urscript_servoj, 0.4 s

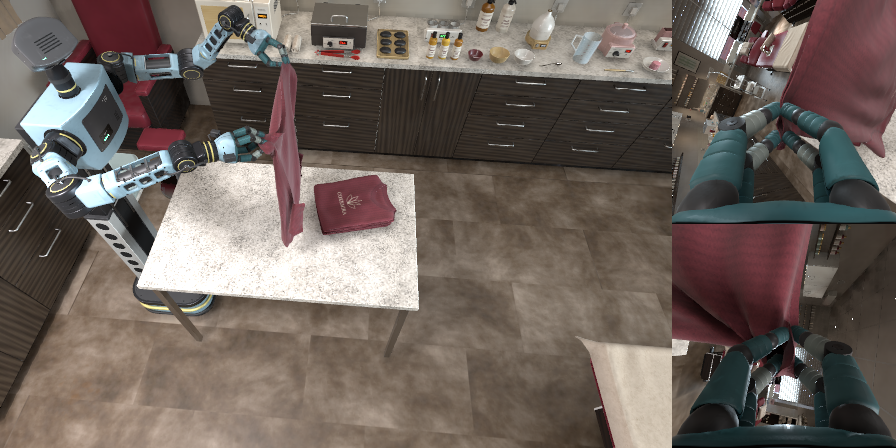R joints 115 48 -104 78 110 -18 -10, 726 -190 712, 85 50 -17, 10 17 98, 0, tips 18 -1 131, 19 12 133, -19 8 132, -19 -7 133. L joints 79 20 -20 67 -134 77 -148, 729 203 709, 81 -36 -46, -58 -42 -70, 0, tips 18 3 131, 19 -8 132, -19 -9 133, -19 6 132. Torso joints 933. Base. Camera 999 -1017 1540, -4 56 -83, 100 8 1
servoj([2.0049, 0.8352, -1.8124, 1.3576, 1.9162, -0.3153, -0.1774]) # right
rq_move(255) # right
set_thumb([0.018, -0.001, 0.131]) # right
set_index([0.019, 0.012, 0.133]) # right
set_middle([-0.019, 0.008, 0.132]) # right
set_ring([-0.019, -0.007, 0.133]) # right
servoj([1.3781, 0.3498, -0.3575, 1.1714, -2.3379, 1.3389, -2.5819]) # left
rq_move(255) # left
set_thumb([0.018, 0.003, 0.131]) # left
set_index([0.019, -0.008, 0.132]) # left
set_middle([-0.019, -0.009, 0.133]) # left
set_ring([-0.019, 0.006, 0.132]) # left
set_torso([0.933])
set_base([0.000, 0.000, 0.0000])

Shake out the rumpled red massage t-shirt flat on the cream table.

servoj([2.0098, 0.8375, -1.8166, 1.3621, 1.9118, -0.3136, -0.1715]) # right
set_thumb([0.019, 0.021, 0.116]) # right
set_index([0.019, -0.026, 0.108]) # right
set_middle([-0.019, -0.027, 0.108]) # right
set_ring([-0.019, 0.031, 0.107]) # right
servoj([1.3763, 0.3515, -0.3560, 1.1774, -2.3374, 1.3403, -2.5798]) # left
set_thumb([0.018, -0.020, 0.117]) # left
set_index([0.019, 0.027, 0.108]) # left
set_middle([-0.019, 0.028, 0.107]) # left
set_ring([-0.019, -0.027, 0.107]) # left
